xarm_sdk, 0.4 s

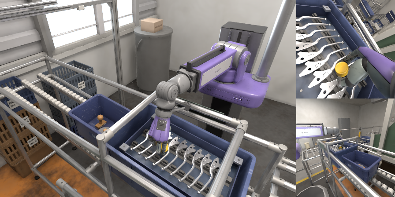R 585 -66 986, -21 -12 -97, 91 32 -24, 58, tips 15 12 122, 24 86 123, 7 84 123, -9 31 77, -18 32 69. Camera 1078 197 1603, -68 -46 -57, -57 82 0
arm.set_servo_cartesian([584.8, -65.7, 986.2, -165.9, 2.3, 110.1])
arm.set_gripper_position(528)
arm.move_thumb(15.1, 12.1, 121.8)
arm.move_index(23.5, 85.7, 123.3)
arm.move_middle(6.6, 84.3, 122.9)
arm.move_ring(-8.5, 31.0, 76.6)
arm.move_little(-18.3, 32.1, 68.9)

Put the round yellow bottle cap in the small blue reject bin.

arm.set_servo_cartesian([582.1, -66.5, 978.5, -166.0, 2.4, 110.2])
arm.set_gripper_position(521)
arm.move_thumb(14.9, 12.2, 121.9)
arm.move_index(23.6, 84.3, 123.2)
arm.move_middle(5.6, 83.6, 122.9)
arm.move_ring(-9.5, 31.2, 78.0)
arm.move_little(-17.6, 32.2, 70.4)
